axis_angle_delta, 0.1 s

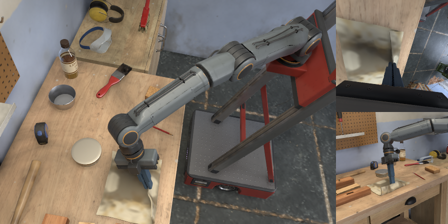R 524 639 926, -35 19 -92, -94 -2 35, 3. Camera 528 995 1891, -2 -57 -82, -98 -14 13

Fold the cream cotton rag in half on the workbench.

position: 2.8 0.2 -0.5; rotation: -0.03 -1.00 0.00 7.1; gripper: 0.3
